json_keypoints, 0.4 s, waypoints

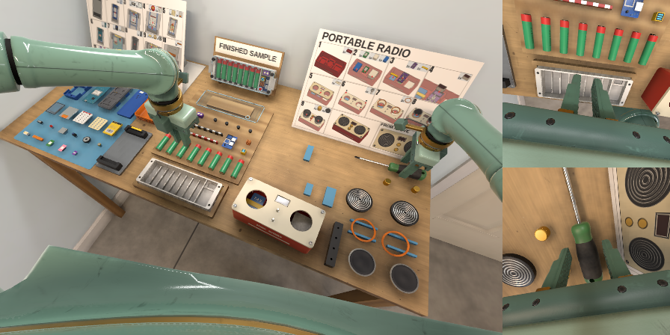R 560 -376 31, 0 1 -100, 97 -23 0, 47. L 466 259 139, 0 0 -100, -30 -95 0, 18. Base. Camera 109 11 638, 52 9 -85, 17 -99 0
{"right": {"points": [559.5, -376.5, 150.9, 527.1, -368.2, 30.9, 592.0, -383.5, 30.8]}, "left": {"points": [466.1, 258.6, 259.1, 460.7, 241.1, 139.0, 472.1, 276.9, 139.2]}, "base": [0.0, 0.0, 0.000]}

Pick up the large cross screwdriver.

{"right": {"points": [559.8, -375.2, 134.0, 527.1, -367.1, 14.1, 592.0, -382.4, 14.0]}, "left": {"points": [466.3, 258.9, 258.9, 460.9, 241.5, 138.9, 472.3, 277.3, 139.0]}, "base": [0.1, 0.0, 0.000]}
